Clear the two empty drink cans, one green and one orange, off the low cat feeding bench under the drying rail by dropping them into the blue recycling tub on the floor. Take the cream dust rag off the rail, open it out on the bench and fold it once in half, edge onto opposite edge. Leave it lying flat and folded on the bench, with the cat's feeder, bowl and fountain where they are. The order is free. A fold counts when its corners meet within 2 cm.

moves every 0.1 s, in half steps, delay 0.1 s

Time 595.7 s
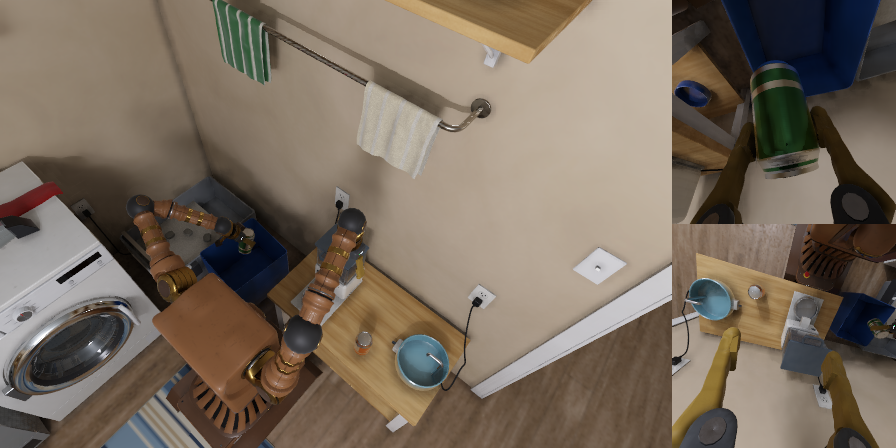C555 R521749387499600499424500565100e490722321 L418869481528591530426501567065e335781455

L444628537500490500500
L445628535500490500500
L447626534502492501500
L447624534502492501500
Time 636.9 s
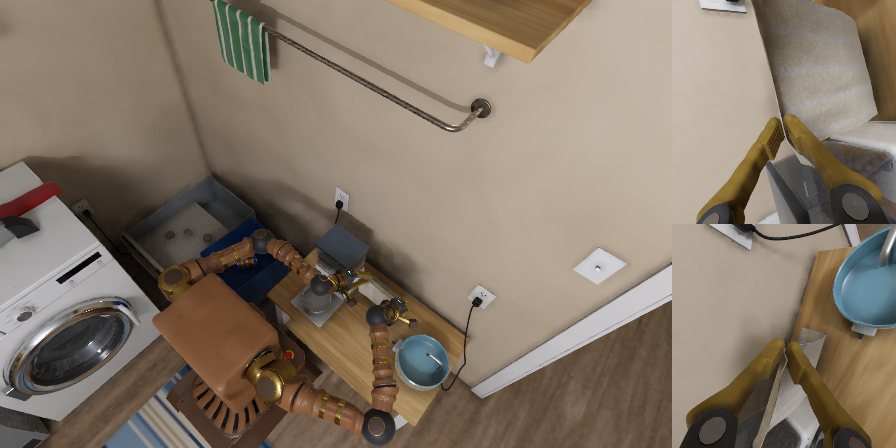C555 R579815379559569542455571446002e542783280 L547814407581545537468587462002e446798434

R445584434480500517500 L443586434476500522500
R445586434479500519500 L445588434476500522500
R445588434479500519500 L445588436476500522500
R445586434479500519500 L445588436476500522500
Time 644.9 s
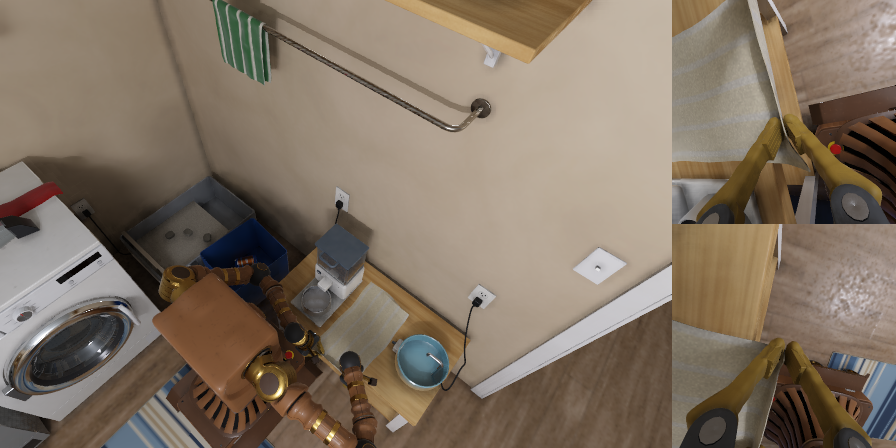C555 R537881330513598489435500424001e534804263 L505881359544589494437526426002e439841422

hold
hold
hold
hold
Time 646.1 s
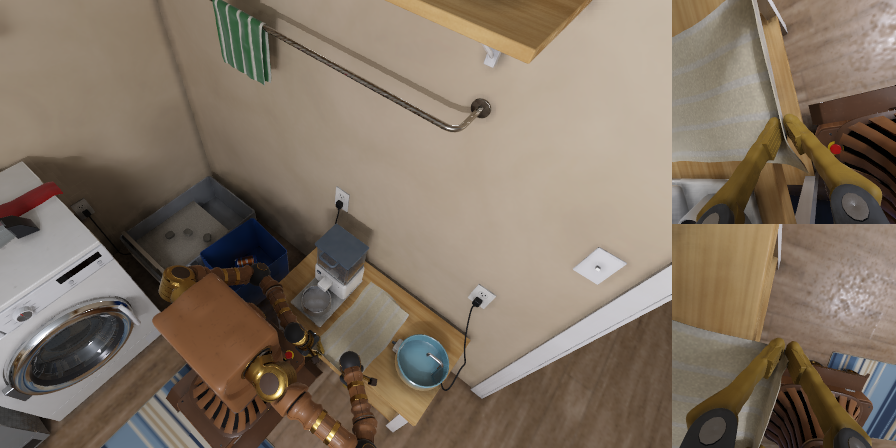C555 R537881330513598489435500424001e534804263 L505881359544589494437526426002e439841422

hold
hold
hold
hold
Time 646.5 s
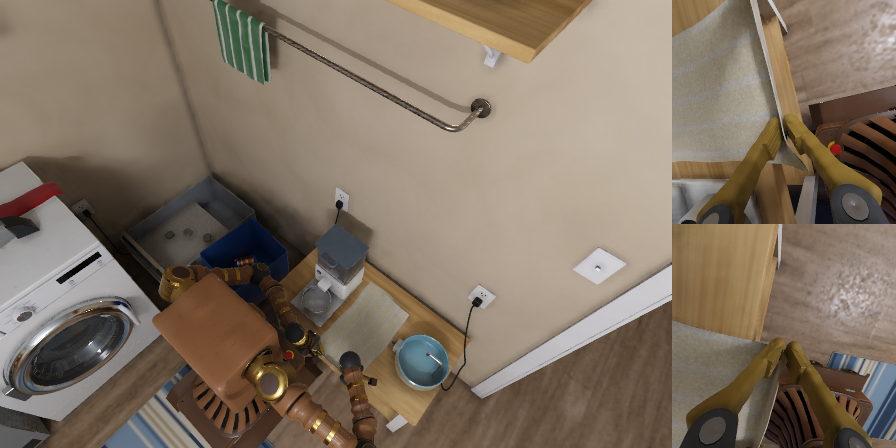C555 R537881330513598489435500424001e534804263 L505881359544589494437526426002e439841422

hold
hold
hold
hold
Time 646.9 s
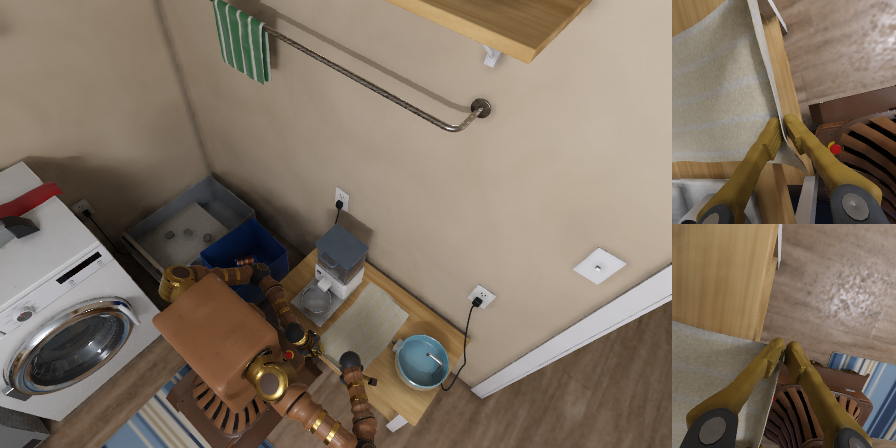C555 R537881330513598489435500424001e534804263 L505881359544589494437526426002e439841422

hold
hold
hold
hold
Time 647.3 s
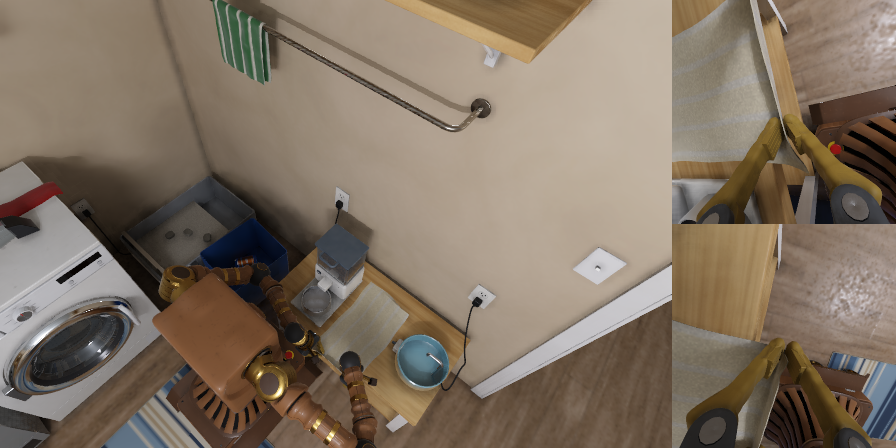C555 R537881330513598489435500424001e534804263 L505881359544589494437526426002e439841422

hold
hold
hold
hold
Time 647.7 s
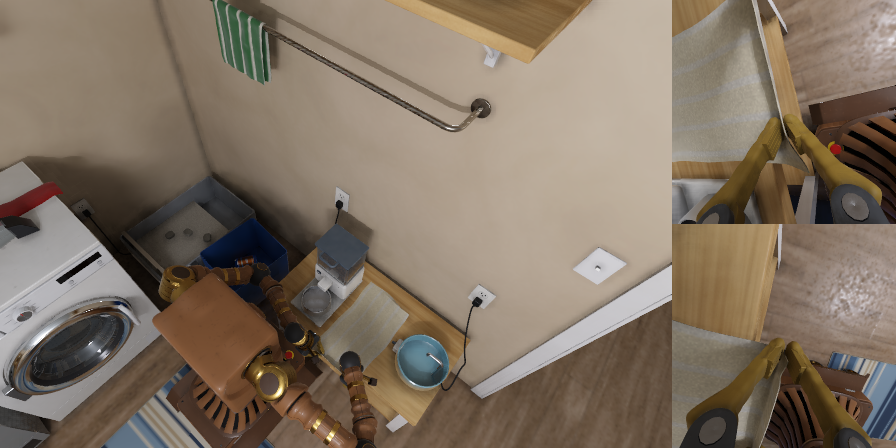C555 R537881330513598489435500424001e534804263 L505881359544589494437526426002e439841422

hold
hold
hold
hold
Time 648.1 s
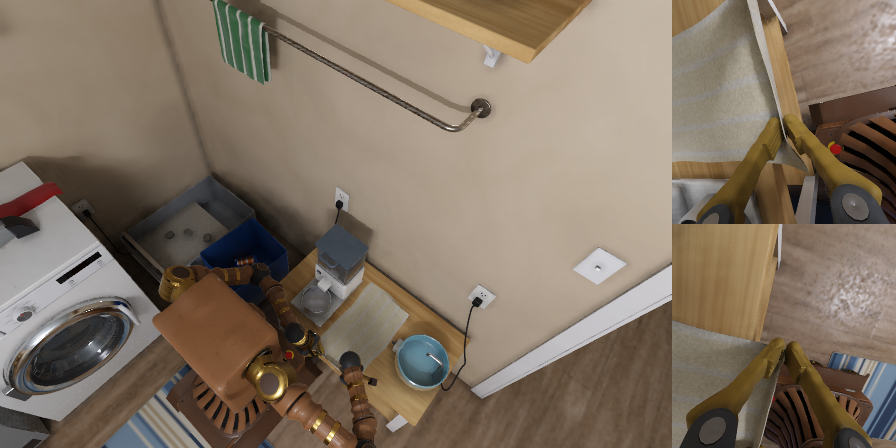C555 R537881330513598488435500424001e534804263 L505881359544589494437526426002e439841422

hold
hold
hold
hold
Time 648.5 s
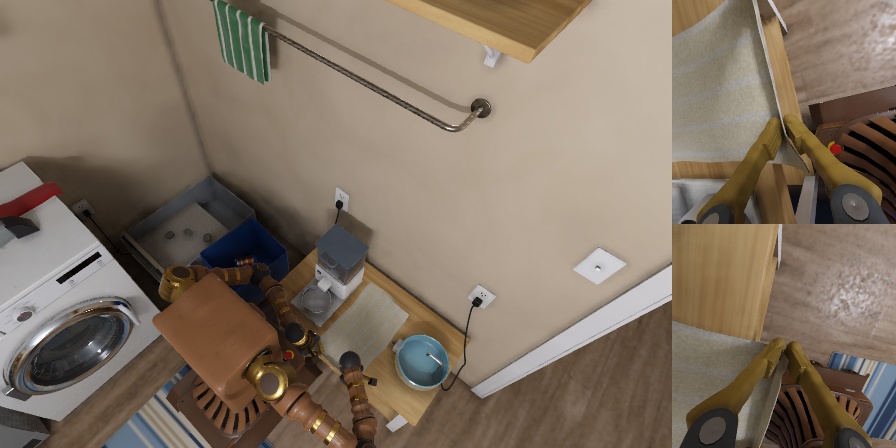C555 R537881330513598488435500424001e534804263 L505881359544589494437526426002e439841422

hold
hold
hold
hold
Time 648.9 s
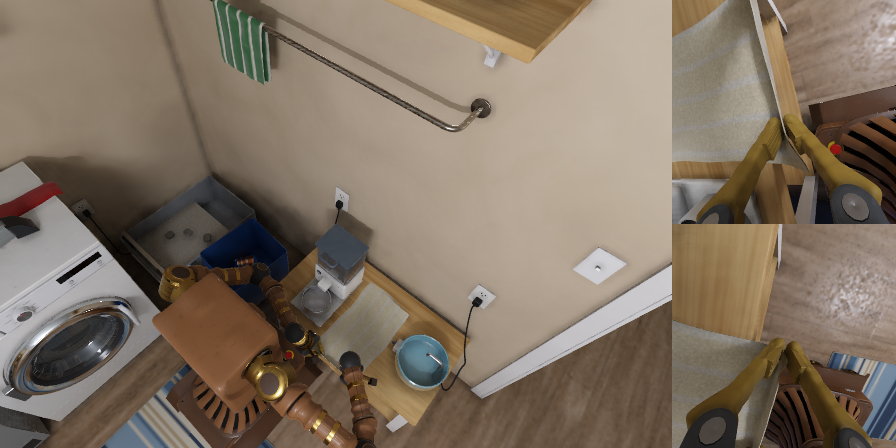C555 R537881330513598488435500424001e534804263 L505881359544589494437526426002e439841422

hold
hold
hold
hold
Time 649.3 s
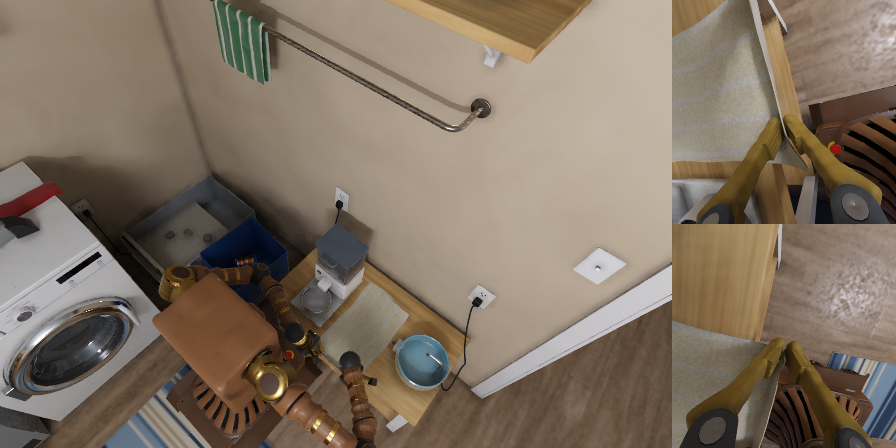C555 R537881330513598488435500424001e534804263 L505881359544589494437526426002e439841422

hold
hold
hold
hold
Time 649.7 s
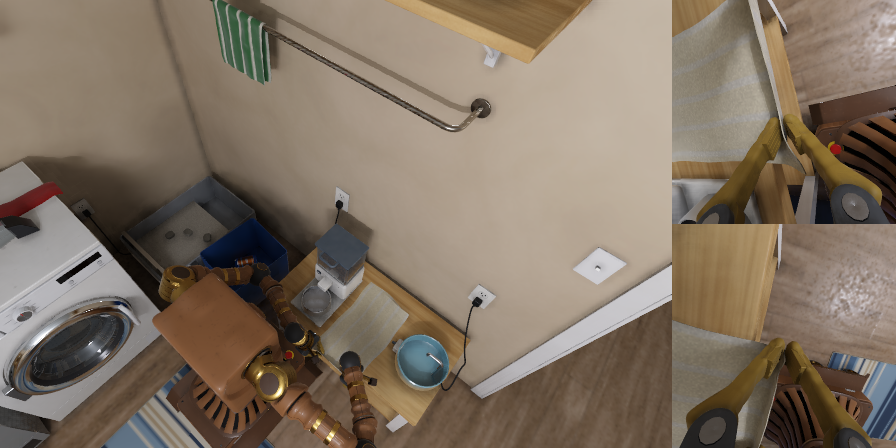C555 R537881330513598488435500424001e534804263 L505881359544589494437526426002e439841422

hold
hold
hold
hold
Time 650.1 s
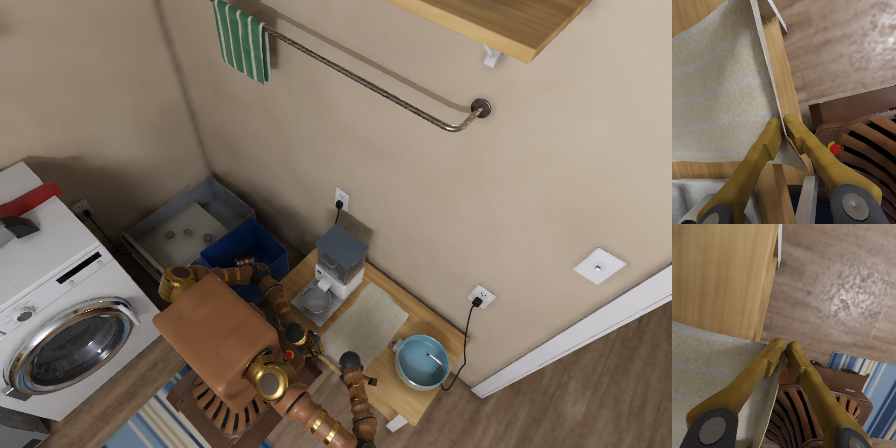C555 R537881330513598488435500424001e534804263 L505881359544589494437526426002e439841422

hold
hold
hold
hold
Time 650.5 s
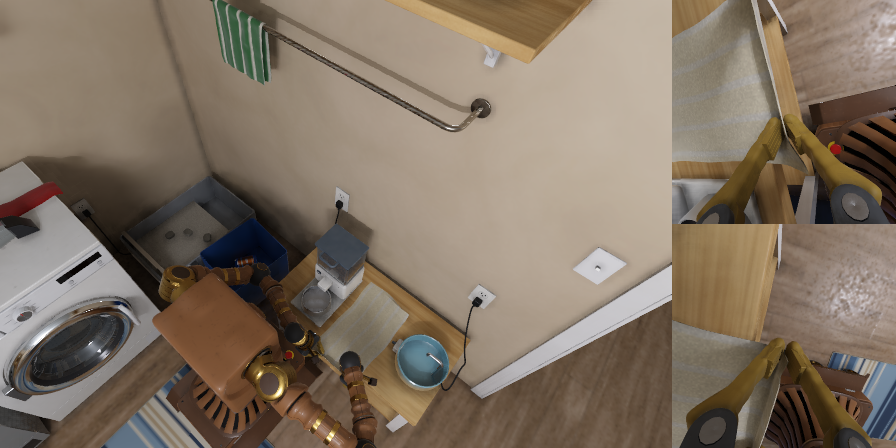C555 R537881330513598488435500424001e534804263 L505881359544589494437526426002e439841422

hold
hold
hold
hold
hold
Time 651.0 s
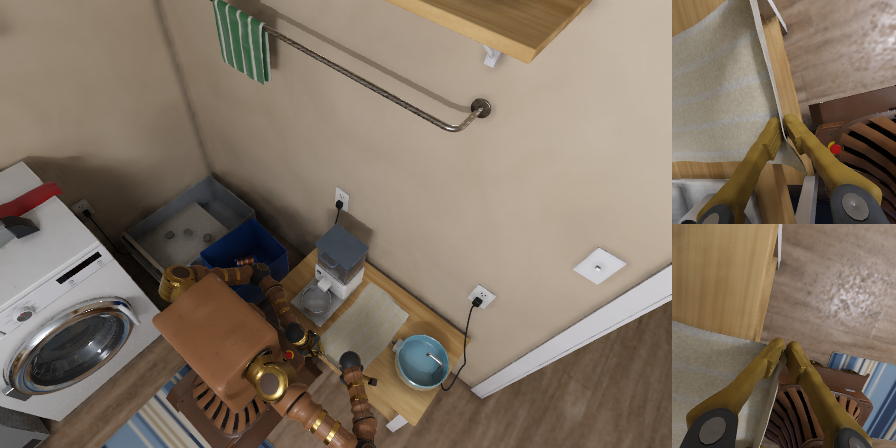C555 R537881330513598488435500424001e534804263 L505881359544589494437526426002e439841422

hold
hold
hold
hold
hold
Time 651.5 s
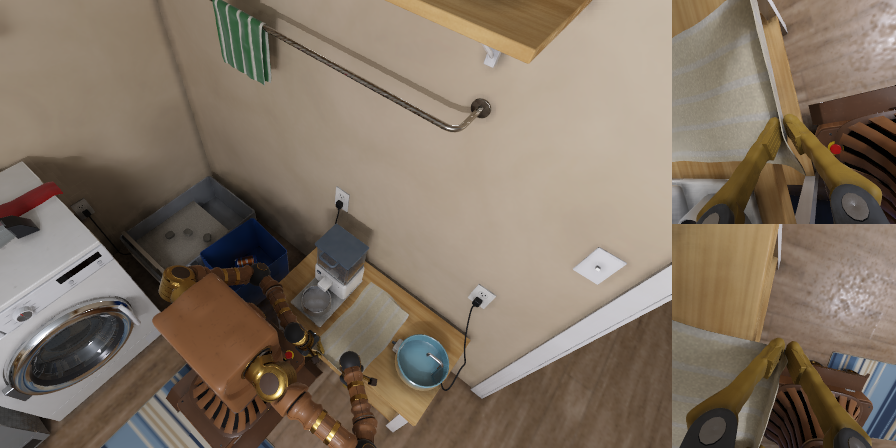C555 R537881330513598488435500424001e534804263 L505881359544589494437526426002e439841422

hold
hold
hold
hold
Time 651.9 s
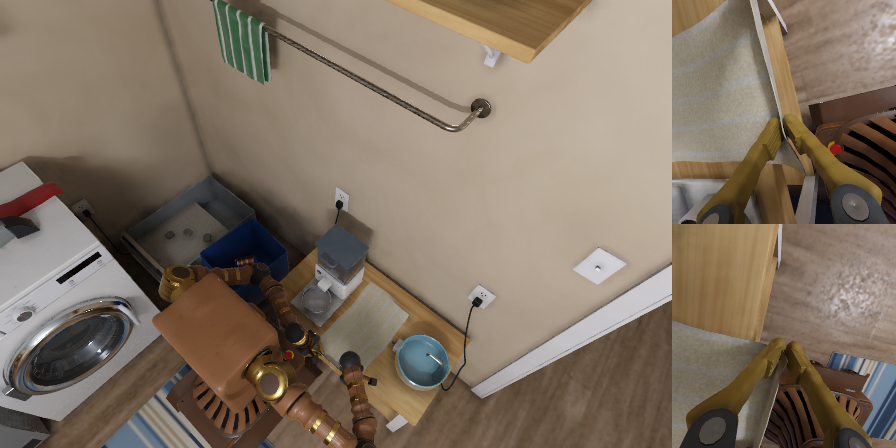C555 R537881330513598488435500424001e534804263 L505881359544589494437526426002e439841422

hold
hold
hold
hold
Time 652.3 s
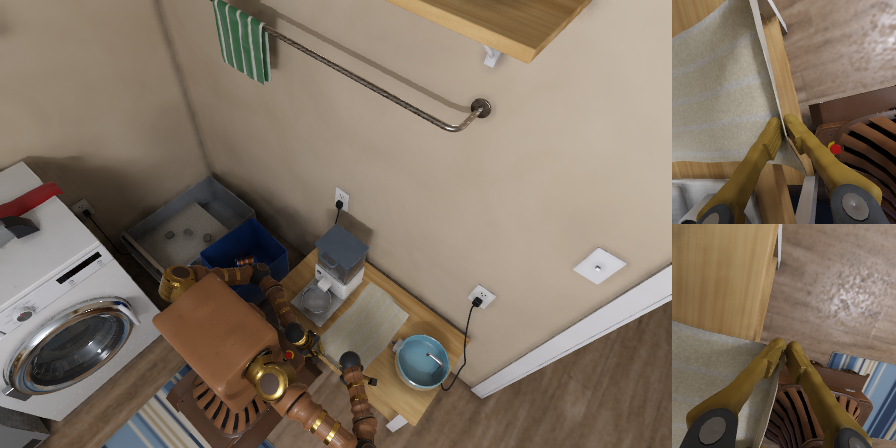C555 R537881330513598488435500424001e534804263 L505881359544589494437526426002e439841422

hold
hold
hold
hold
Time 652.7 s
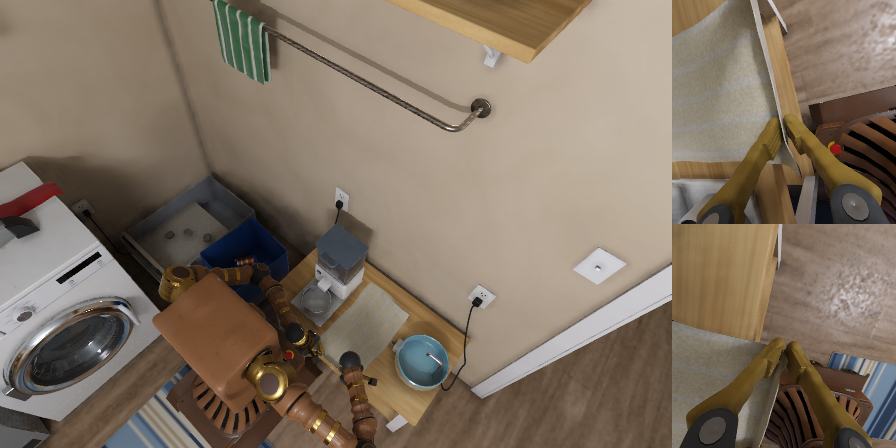C555 R537881330513598488435500424001e534804263 L505881359544589494437526426002e439841422

hold
hold
hold
hold
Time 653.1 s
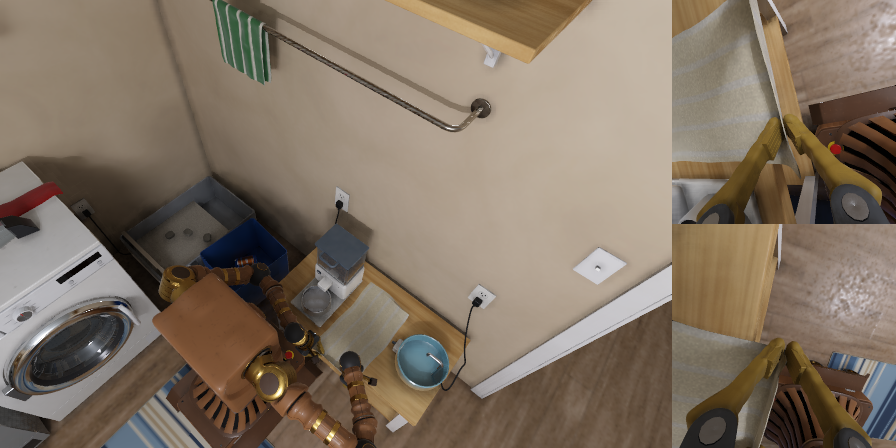C555 R537881330513598488435500424001e534804263 L505881359544589494437526426002e439841422

hold
hold
hold
hold
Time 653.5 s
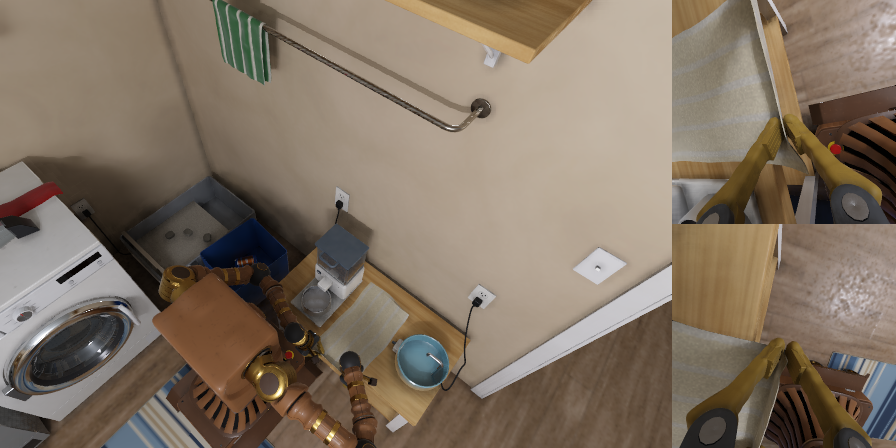C555 R537881330513598488435500424001e534804263 L505881359544589494437526426002e439841422

hold
hold
hold
hold
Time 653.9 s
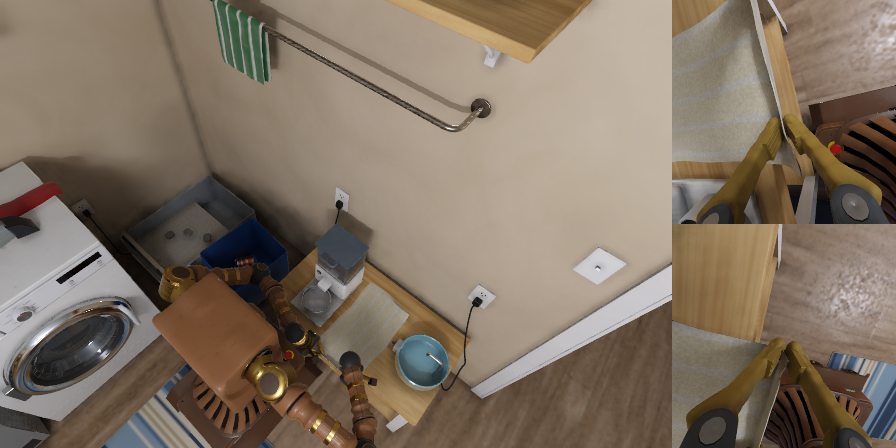C555 R537881330513598488435500424001e534804263 L505881359544589494437526426002e439841422

hold
hold
hold
hold
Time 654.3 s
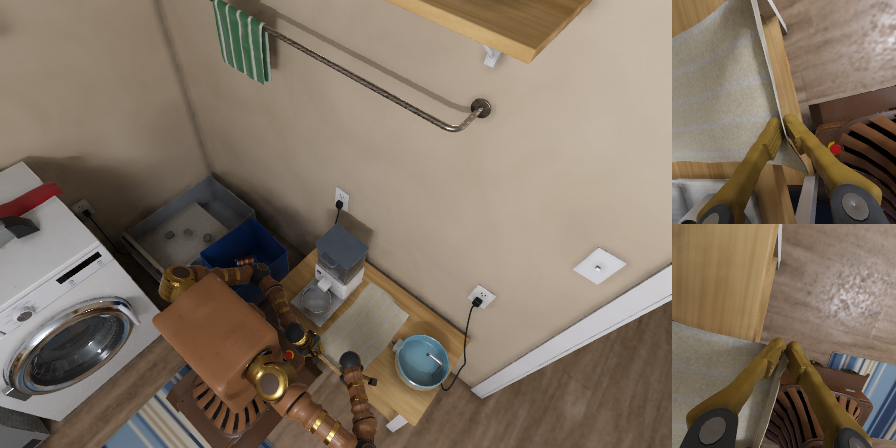C555 R537881330513598488435500424001e534804263 L505881359544589494437526426002e439841422

hold
hold
R499474497 L499474497499500502500
R499448497497500501500 L499450497
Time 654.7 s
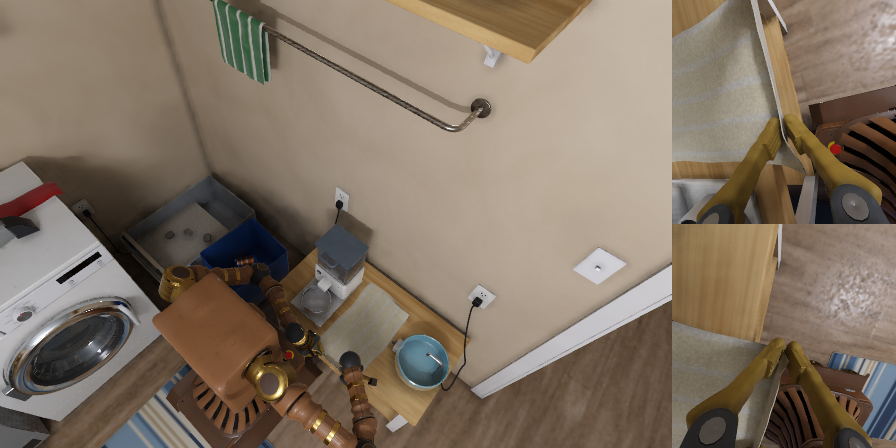C555 R537881330513598488435500424001e534804263 L505881359544589494437526426002e439841422

R499420497497500503500 L499420497497500503500
R499406497 L499406497497500503500e517466505
R499398497494500505500 L499396497496500505500e520462504
R499394497 L499394497e522456503
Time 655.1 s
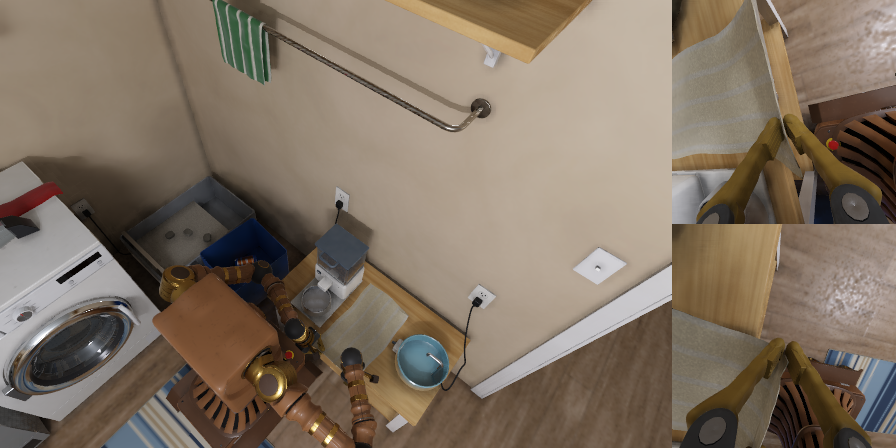C555 R537871330512598487435498424001e532805260 L506871359543590492437524426002e442837423

R499392497494500505500 L499392497497500503500e525434512
R499390497494500505500 L499392497497500503500e527410521
R498392499494500505500 L499392497496500505500e523396528
R498394499494500505500 L499396497496500505500e520390523
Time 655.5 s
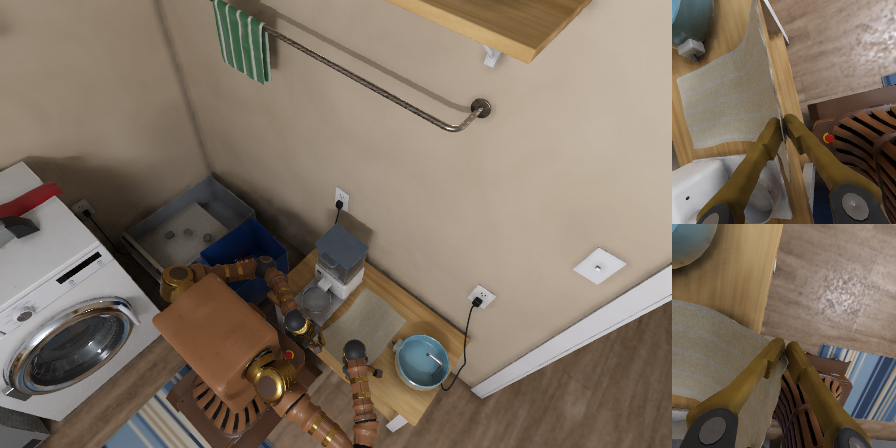C555 R537853330510598485435495424001e533804261 L506853358541591491437521426002e447826423

R498408499 L499408497e511412518
R499424497497500503500 L499426497497500503500e503432518
R499452497 L499452497e501458511
R499474497
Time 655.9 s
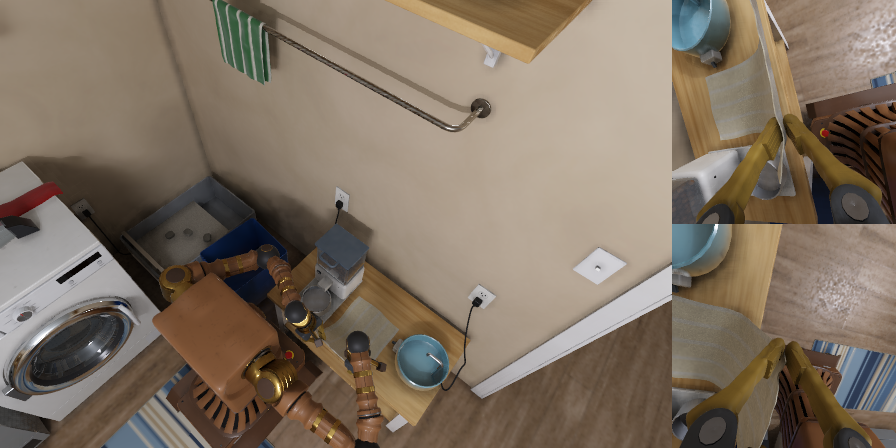C555 R537837330508598483435492424001e535799264 L505837358539591489436518425002e450809425

hold
hold
hold
hold
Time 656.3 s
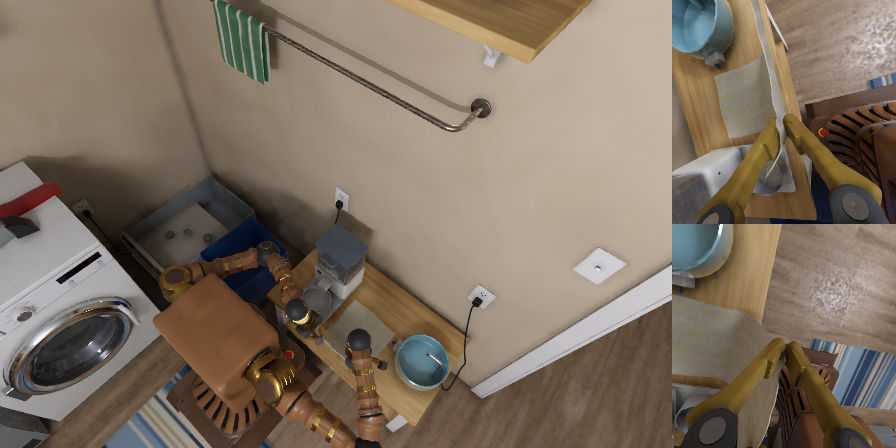C555 R537834330508598482435491424001e535798264 L506834358539591488436517425002e451806426

hold
hold
L501500498
hold
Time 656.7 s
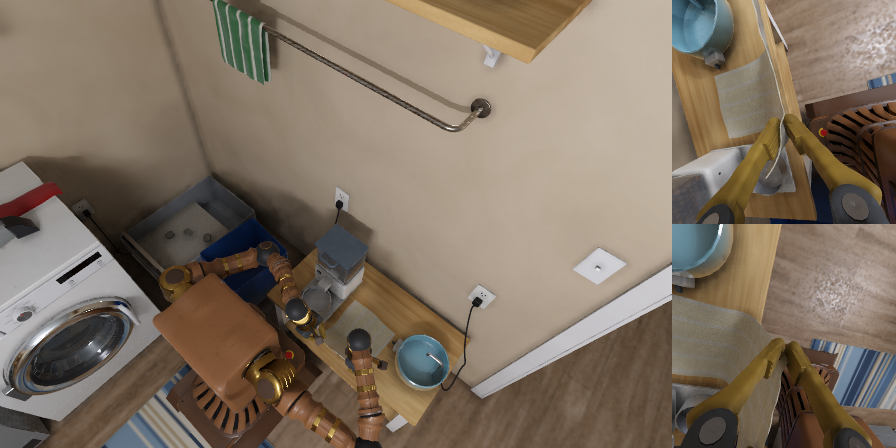C555 R537834330508598482435491424001e535798265 L506834358539591488436517425002e450806426

hold
hold
hold
hold
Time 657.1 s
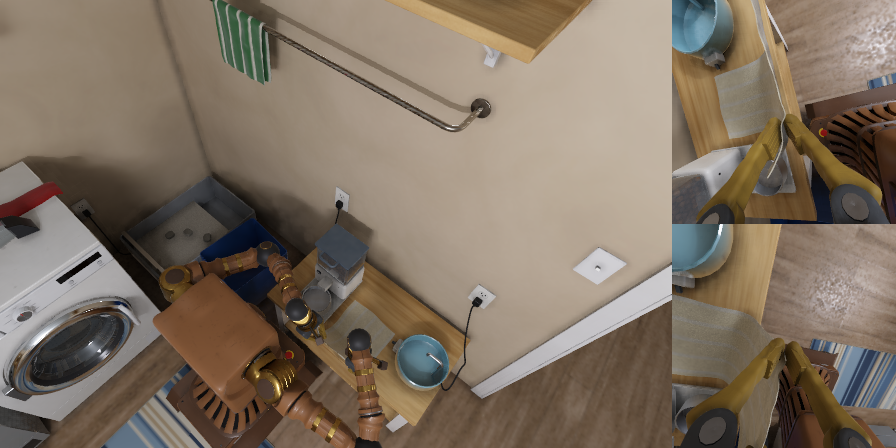C555 R537834330508598482435491424001e535798265 L506834358539592488436517425002e451806425

hold
hold
hold
hold
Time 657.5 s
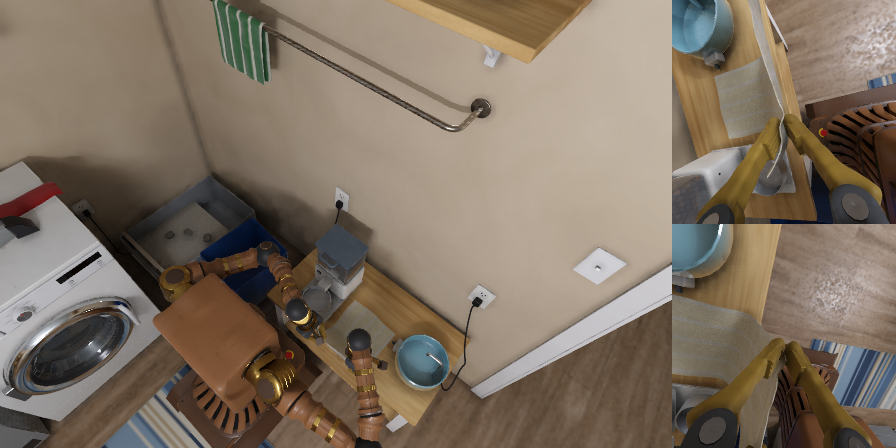C555 R537834330508598482435491424001e535798265 L506834358539592488436517425002e451806425

hold
hold
hold
hold
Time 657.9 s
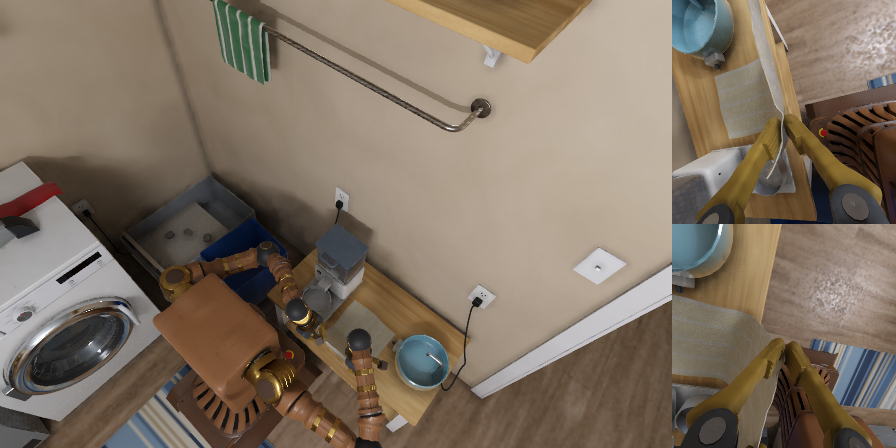C555 R537834330508598482435491424001e535798265 L506834358539591488436517425002e451806425

hold
hold
hold
hold
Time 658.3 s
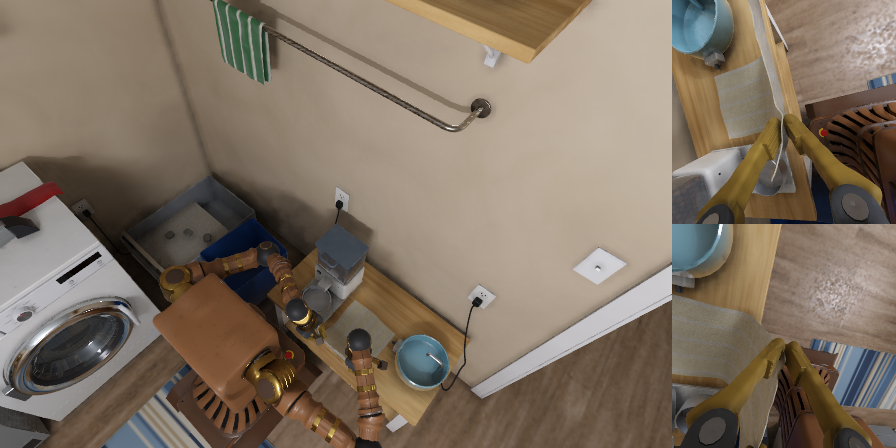C555 R537834330508598482435491424001e535798265 L506834358539591488436517425002e451806425

hold
hold
hold
hold
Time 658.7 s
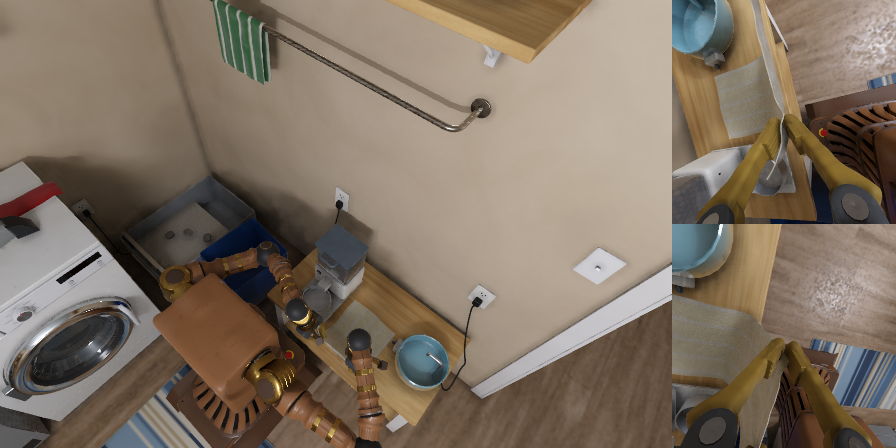C555 R537834330508598482435491424001e535798265 L506834358539591488436517425002e451806425

hold
hold
hold
hold
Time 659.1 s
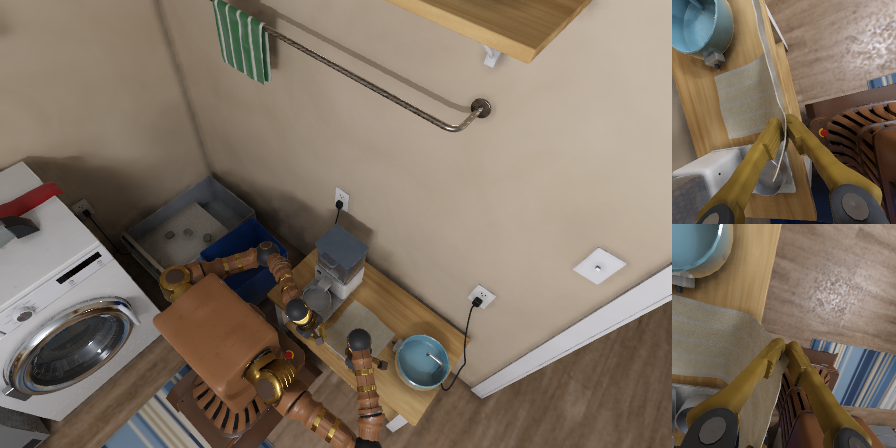C555 R537834330508598482435491424001e535798265 L506834358539592488436517425002e451806425

hold
hold
hold
hold
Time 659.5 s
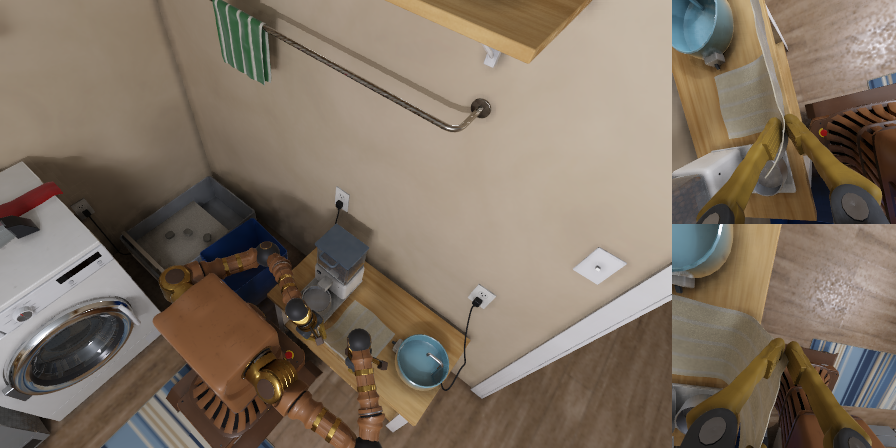C555 R537834330508598482435491424001e535798265 L506834358539592488436517425002e451806425

hold
hold
hold
hold
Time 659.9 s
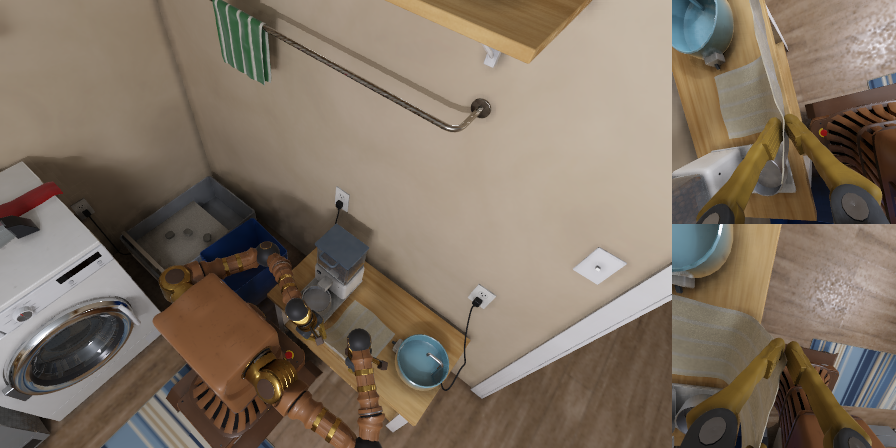C555 R537834330508598482435491424001e535798265 L506834358539591488436517425002e451806425

hold
hold
hold
hold
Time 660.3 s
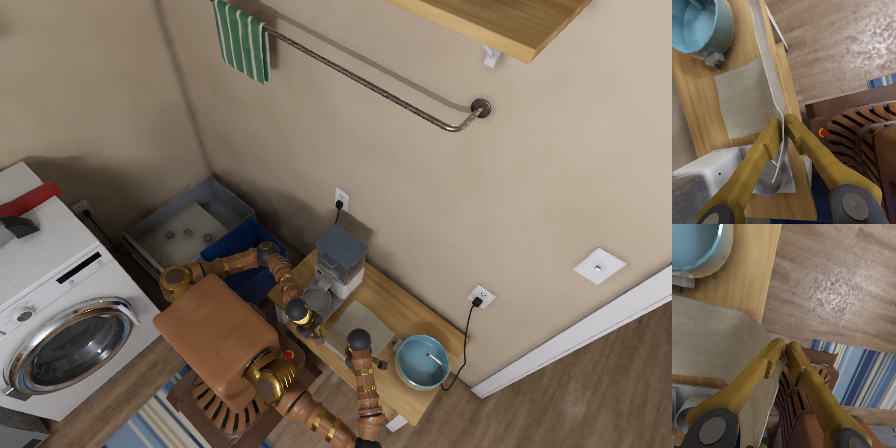C555 R537834330508598482435491424001e535798265 L506834358539592488436517425002e451806425

hold
hold
hold
hold
